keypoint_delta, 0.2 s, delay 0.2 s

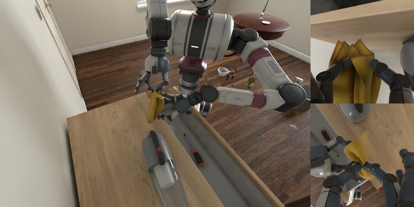R 1 443 502, -6 97 -25, -100 -5 5, 0, tips 0 -9 145, 23 78 145, 0 8 147, -23 77 145. L 25 568 480, -88 47 -8, 10 0 -100, 31, tips 0 25 145, 23 -102 129, 0 -24 146, -23 -103 129. Camera 826, 0 73 69, 100 0 0

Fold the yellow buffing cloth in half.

R500500500t500528483i500500500m500459469r500500500 L500500500499499513501500487t500492500i500500500m500506500r500500500
